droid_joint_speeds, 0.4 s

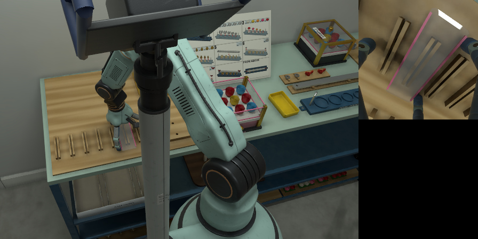R joints -27 39 107 -21 32 -44, 408 188 31, 0 -14 -99, 2 99 -14, 132, tips 0 -74 146, 64 37 147, -64 37 147. Torso joints 272. Base. Camera -389 317 1030, 60 -26 -75, -32 -94 7

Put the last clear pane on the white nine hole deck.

[0.01, 0.00, 0.01, 0.00, -0.01, -0.01, 0.07, 0.000, 0.000, 0.000, 0.000, 0.000, 0.000, 0.000, 0.000, 0.000, 0.000, 0.000, 0.000, 0.000]
